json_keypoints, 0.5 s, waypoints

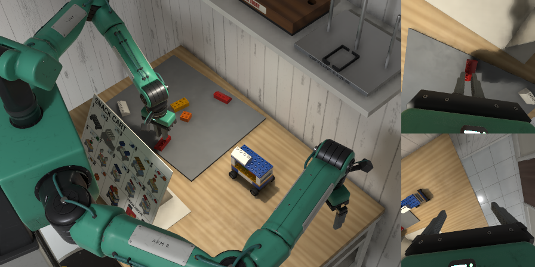R 655 -413 320, 0 0 -100, 0 -100 0, 110. L 429 207 68, 0 0 -100, -55 84 0, 15. Base. Camera 116 -1002 1580, 22 59 -78, 90 -42 -6
{"right": {"points": [655.5, -412.5, 440.5, 655.2, -347.6, 320.4, 655.2, -477.6, 320.5]}, "left": {"points": [429.0, 207.0, 187.8, 419.8, 221.6, 67.8, 439.0, 192.4, 67.9]}, "base": [0.0, 0.0, 0.000]}

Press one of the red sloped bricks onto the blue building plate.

{"right": {"points": [655.0, -412.7, 440.5, 654.7, -347.9, 320.3, 654.7, -477.9, 320.6]}, "left": {"points": [430.0, 206.0, 185.6, 421.2, 220.9, 65.6, 439.8, 191.3, 65.6]}, "base": [0.2, 0.1, 0.000]}
